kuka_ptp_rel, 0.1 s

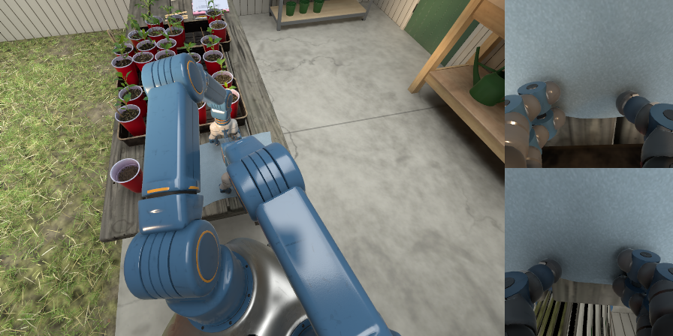R joints -64 88 -18 72 15 38 90, 327 281 777, -1 1 -100, 74 -67 -1, 50, tips 0 -37 116, 15 35 117, -15 35 117. L joints 32 57 -3 76 -25 38 -57, 483 451 777, -1 1 -100, -74 67 1, 49, tips 0 37 116, 15 -35 118, -15 -35 118. Torso joints 201. Camera 38 37 1521, 44 28 -85, 54 -84 0

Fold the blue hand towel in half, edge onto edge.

R: PTP_REL {A1 0.04, A2 0.14, A3 0.00, A4 -0.15, A5 0.00, A6 0.01, A7 0.01}
R: GRIP(50.2)
L: PTP_REL {A1 0.06, A2 0.24, A3 0.02, A4 -0.25, A5 0.01, A6 0.00, A7 -0.05}
L: GRIP(49.9)
